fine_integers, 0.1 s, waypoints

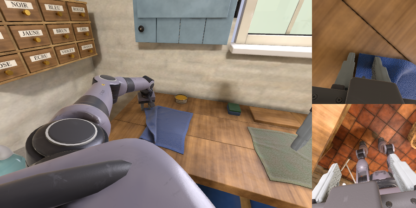R 396 67 313, 0 0 -100, 0 -100 0, 94. L 377 771 18, 8 34 -94, 97 -25 -1, 35. Camera 98 78 491, 39 77 -51, 89 -45 0
39615,6738,31268,-31391,7,-19,9400,37721,77085,1814,-22821,-17718,-4044,3458

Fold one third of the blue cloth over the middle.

39730,6921,31234,-31413,5,4,9400,37770,77043,1042,-22833,-17626,-3843,0
